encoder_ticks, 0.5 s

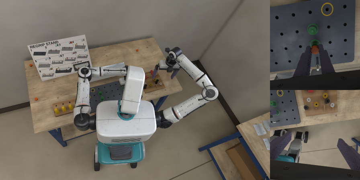R joints -16 132 40 105 -47 94 -142, 372 -292 294, 0 0 -100, 0 -100 0, 128. L joints 94 4 -94 91 94 -86 103, 400 -54 55, 0 0 -100, 28 -96 0, 20. Torso joints 357. Base. Camera -295 123 1328, 47 -17 -87, -8 -99 15
1860,3551,2507,3240,1515,3119,428,128,3116,2095,978,3080,3115,1067,3217,20,357,0,0,2048

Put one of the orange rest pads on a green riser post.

1860,3551,2507,3240,1516,3119,428,128,3106,2094,971,3079,3106,1075,3217,0,356,0,0,2048
